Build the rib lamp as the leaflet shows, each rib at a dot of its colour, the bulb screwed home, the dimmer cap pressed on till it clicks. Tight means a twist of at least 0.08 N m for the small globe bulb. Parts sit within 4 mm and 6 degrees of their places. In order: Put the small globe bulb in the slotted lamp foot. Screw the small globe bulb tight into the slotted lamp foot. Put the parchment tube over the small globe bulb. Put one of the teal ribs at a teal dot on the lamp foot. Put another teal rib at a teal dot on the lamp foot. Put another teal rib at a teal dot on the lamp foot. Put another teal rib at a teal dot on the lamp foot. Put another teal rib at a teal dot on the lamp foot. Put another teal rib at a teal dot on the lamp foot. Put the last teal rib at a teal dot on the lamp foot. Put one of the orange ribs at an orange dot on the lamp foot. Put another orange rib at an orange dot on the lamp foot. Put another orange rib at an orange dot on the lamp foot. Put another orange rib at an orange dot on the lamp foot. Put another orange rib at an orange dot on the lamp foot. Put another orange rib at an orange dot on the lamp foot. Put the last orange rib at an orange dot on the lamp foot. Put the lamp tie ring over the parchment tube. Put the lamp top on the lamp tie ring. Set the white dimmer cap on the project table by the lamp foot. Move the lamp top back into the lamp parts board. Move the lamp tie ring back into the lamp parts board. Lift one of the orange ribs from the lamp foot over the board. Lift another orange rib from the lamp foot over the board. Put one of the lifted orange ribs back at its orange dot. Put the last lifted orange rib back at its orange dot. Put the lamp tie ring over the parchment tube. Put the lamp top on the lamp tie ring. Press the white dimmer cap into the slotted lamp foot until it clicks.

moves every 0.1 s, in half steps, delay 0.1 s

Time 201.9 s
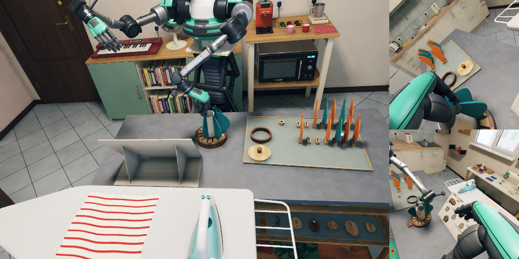C539 R396605551538591518546499411096t515488623i521606624m504606625r487607622l472604602e396611622 L487694512504600497404505527000t515462625i516447626m507456567r490459559l478459554e530608547

hold
hold
L500498500
hold
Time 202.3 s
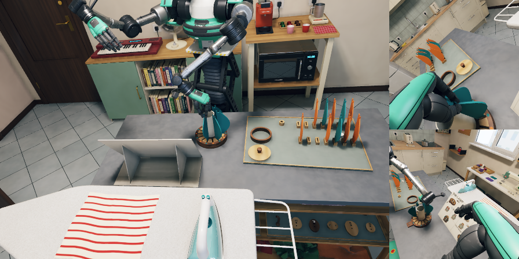C539 R396605551538591518546499411096t515488623i521606624m504606625r487607622l472604602e396611622 L487695512504600496404505527000t515462625i516447626m507456567r490459559l478459554e530609547

L500500500500500503500
L499502501500498503500
L500504500
L500508500
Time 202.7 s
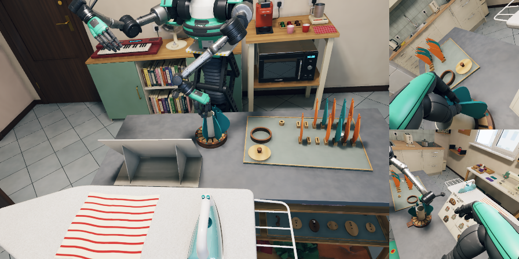C539 R396605551538591518546499411096t515488623i521606624m504606625r487607622l472604602e396611622 L487696512503600496404504526000t515461625i516447626m507456567r490459559l478459554e530609547

L500510500
L500512503
L501508501
hold
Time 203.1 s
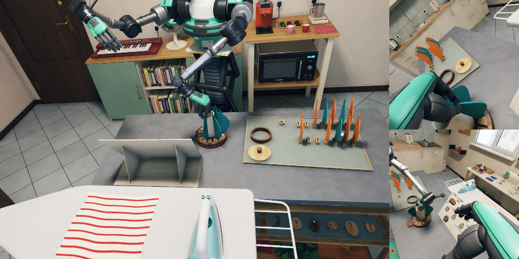C539 R396605551538591518546499411096t515488623i521606624m504606625r487607622l472604602e396611622 L487698512503600496404504526000t515462625i516447626m507456567r490459559l478459554e530611547

hold
hold
L500510500t502492498i501506498r500499499
L500520500t502494498i501505498
L500518500t500498500i500502500r500499500
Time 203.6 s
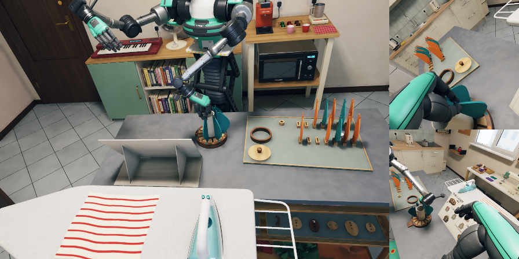C539 R396605551538591518546499411096t515488623i521606624m504606625r487607622l472604602e396611622 L487700512503600496404504526000t515461625i516447626m507456567r490459559l478459554e529612547

Lt500501500i500499500r500501501
Lt500502500
Lt500502500i500499500
Lt500503500i500498500
Lt500505500i499494500m500500501r500500501l500500501
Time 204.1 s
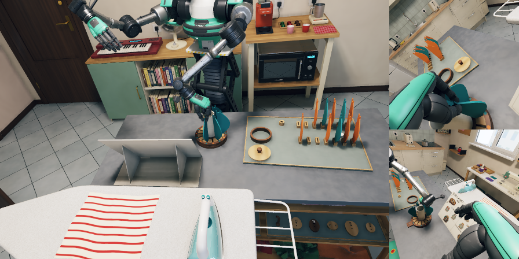C539 R396605551538591518546499411096t515488623i521606624m504606625r487607622l472604602e396611622 L487701512503600496404504526000t515464625i516445626m507456567r490460560l479459554e529612548

Lt500503500m500501504r500500502
Lt500501500i499497500m500501505l500500503
Lt500499500m500501505r500500502
Lr500500502
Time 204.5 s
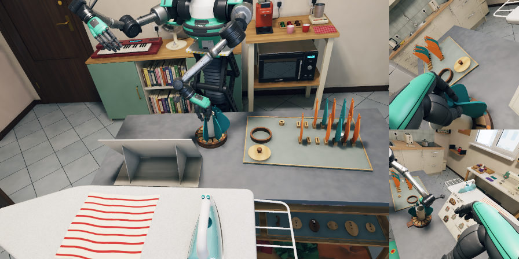C539 R396605551538591518546499411096t515488623i521606624m504606625r487607622l472604602e396611622 L487701512503600496404504526003t515467625i515440626m507457572r490460562l478459556e529612548

Lm500500502r500500502l500500502
Li500500499m500500502r500500502
Lr500500502
Lr500500502l500501501
L501494501l501502502
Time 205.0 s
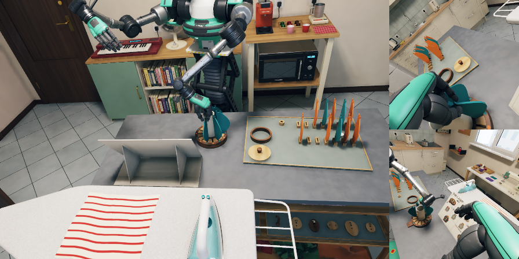C539 R396605551538591518546499411096t515488623i521606624m504606625r487607622l472604602e396611622 L487701512503600496404504526002t515466625i516441625m507457574r490460565l478460558e529612548

L501470501
L508446500
L544448503
L585466506
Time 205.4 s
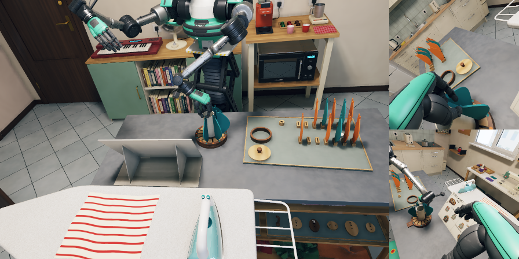C539 R396605551538591518546499411096t515488623i521606624m504606625r487607622l472604602e396611622 L490693512503600496404504527002t515466625i516441625m507457574r490460566l479461560e534607546

L611486509501498501500e601462483
L619496508
L622500508503498500500
L620500510503498500500e615492510
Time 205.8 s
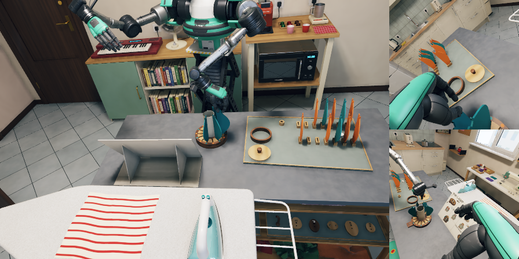C539 R396605551538591518546499411096t515488623i521606624m504606625r487607622l472604602e396611622 L513691513502600496403502526002t515466625i516441625m507457574r490460566l479461560e556600544

L619500511e618506518
L618502510503498500500e620518528
L619500508e616522538
L619502508e616524549
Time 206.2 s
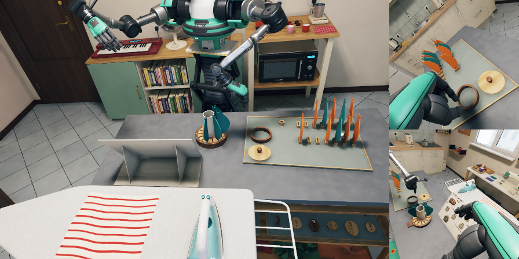C539 R396605551538591518546499411096t515488623i521606624m504606625r487607622l472604602e396611622 L538691515501600498403502525002t515466625i516441625m507457574r490460566l479461560e581603550

L618500510500498500500e611528564
L616500508e607530574
L616500508500498500500
L616500508
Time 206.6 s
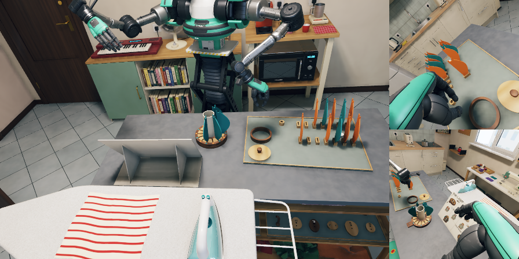C539 R396605551538591518546499411096t515488623i521606624m504606625r487607622l472604602e396611622 L563691517501600498403501524002t515466625i516441625m507457574r490460566l479461560e603608565

L616500508501498501500
L618500507
L619500505
L618500507500498500500
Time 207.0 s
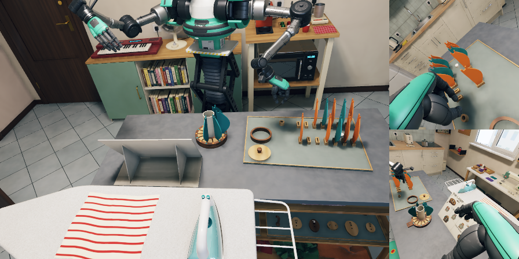C539 R396605551538591518546499411096t515488623i521606624m504606625r487607622l472604602e396611622 L587691519500600499403500523002t515466625i516441625m507457574r490460566l479461560e616612583

L618502507
L618500507500498500500
L619500508
L618500507500498500500
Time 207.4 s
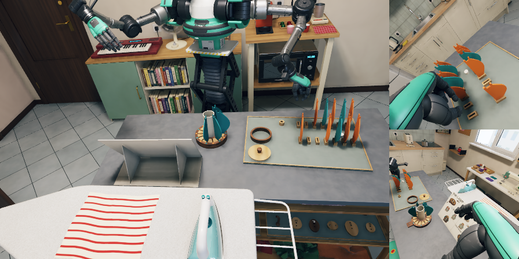C539 R396605551538591518546499411096t515488623i521606624m504606625r487607622l472604602e396611622 L612691521500600499402500522002t515466625i516441625m507457574r490460566l479461560e622613599

L618500507
L615500507500498500500t501502499i500498500e507506539
L602500506
L582500504t500501500
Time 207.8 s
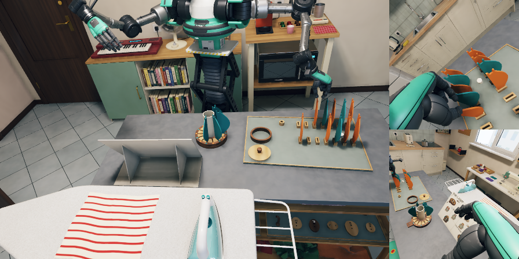C539 R396605551538591518546499411096t515488623i521606624m504606625r487607622l472604602e396611622 L633691522499600500402499521003t515467624i516440625m507457574r490460566l479461560e624613606

L547500503
L516500501
hold
hold
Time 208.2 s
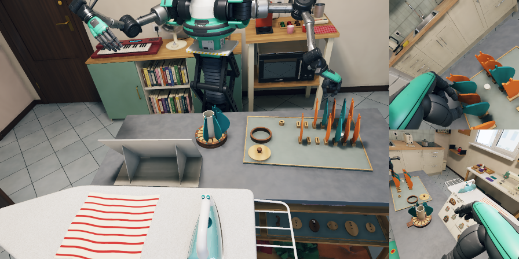C539 R396605551538591518546499411096t515488623i521606624m504606625r487607622l472604602e396611622 L641691523500600499402500521005t515467625i516439625m507457574r490460566l479461560e624613609

L500498500
hold
L501510501
L501532501503498500500
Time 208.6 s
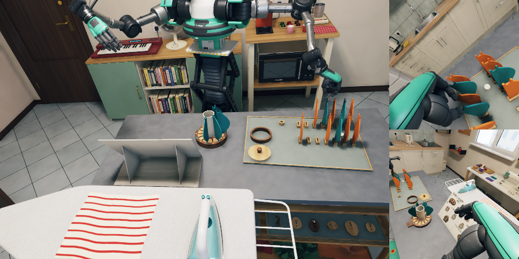C539 R396605551538591518546499411096t515488623i521606624m504606625r487607622l472604602e396611622 L642692523500600499402500521004t515467625i516439625m507457574r490460566l479461560e624613609

L501548501e497506480
L501554501
L501542501
L500520500
